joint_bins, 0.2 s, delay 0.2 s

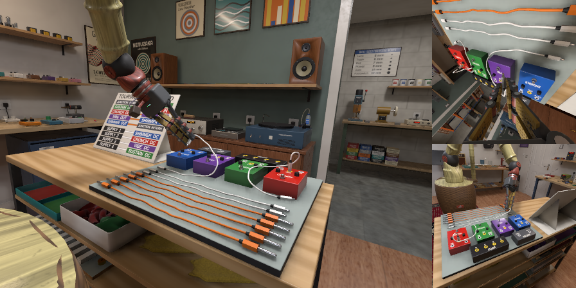R joints -40 34 9 102 -69 47 84, 638 259 133, 56 -41 -72, -1 86 -50, 9. Torso joints 254. Camera 120 -207 253, 81 55 -20, 57 -82 4

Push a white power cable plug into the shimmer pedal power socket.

123 134 135 117 106 134 182 11 128
